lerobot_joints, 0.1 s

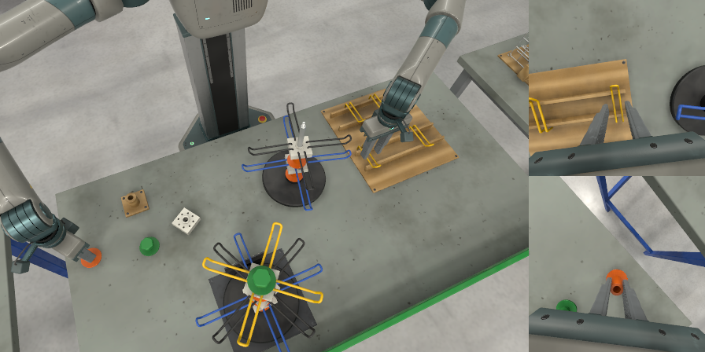R joints 95 70 -119 83 -85 65 -117, 558 -602 32, 0 0 -100, -78 -62 0, 24. L joints 84 47 -100 103 -98 77 57, 592 274 53, 0 0 -100, 0 -100 0, 38. Torso joints 723. Base. Camera 975 -267 944, -43 20 -88, 40 92 1
{"right_j1.pos": 94.6, "right_j2.pos": 69.6, "right_j3.pos": -119.3, "right_j4.pos": 82.8, "right_j5.pos": -85.0, "right_j6.pos": 65.5, "right_j7.pos": -116.7, "right_grip.pos": 19, "left_j1.pos": 83.8, "left_j2.pos": 47.2, "left_j3.pos": -99.8, "left_j4.pos": 102.9, "left_j5.pos": -97.7, "left_j6.pos": 76.9, "left_j7.pos": 56.8, "left_grip.pos": 30, "t1.pos": 723.5, "forward.pos": 0.0, "left.pos": 0.0, "turn_left.pos": 0.0}

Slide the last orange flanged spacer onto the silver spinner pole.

{"right_j1.pos": 94.8, "right_j2.pos": 69.7, "right_j3.pos": -119.2, "right_j4.pos": 82.8, "right_j5.pos": -84.9, "right_j6.pos": 65.8, "right_j7.pos": -116.8, "right_grip.pos": 11, "left_j1.pos": 83.8, "left_j2.pos": 47.2, "left_j3.pos": -99.8, "left_j4.pos": 103.0, "left_j5.pos": -97.7, "left_j6.pos": 76.9, "left_j7.pos": 56.8, "left_grip.pos": 30, "t1.pos": 723.5, "forward.pos": 0.0, "left.pos": 0.0, "turn_left.pos": 0.0}
